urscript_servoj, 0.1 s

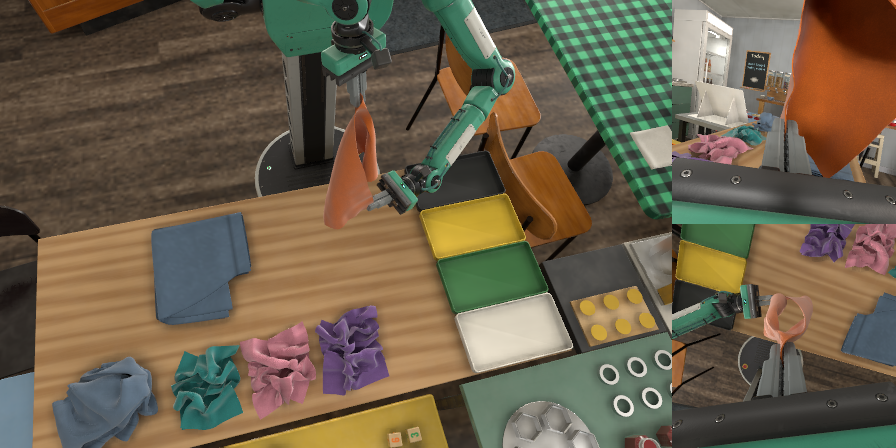R joints 150 20 -121 106 -45 68 40, 491 -35 596, 19 9 -98, 42 -91 0, 2. L joints 29 37 -64 95 7 33 -144, 544 16 221, 33 -91 26, -94 -34 0, 2. Torso joints 782. Base. Camera 1034 -239 1293, -39 13 -91, 25 97 3
servoj([2.6194, 0.3521, -2.1135, 1.8448, -0.7809, 1.1832, 0.7018]) # right
rq_move(250) # right
servoj([0.5005, 0.6440, -1.1094, 1.6533, 0.1218, 0.5693, -2.5085]) # left
rq_move(251) # left
set_torso([0.782])
set_base([0.000, 0.000, 0.0000])

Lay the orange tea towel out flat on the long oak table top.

servoj([2.5779, 0.4016, -2.0908, 1.8703, -0.7973, 1.1744, 0.5986]) # right
rq_move(248) # right
servoj([0.5892, 0.7183, -1.1926, 1.7192, 0.0856, 0.5220, -2.4178]) # left
rq_move(248) # left
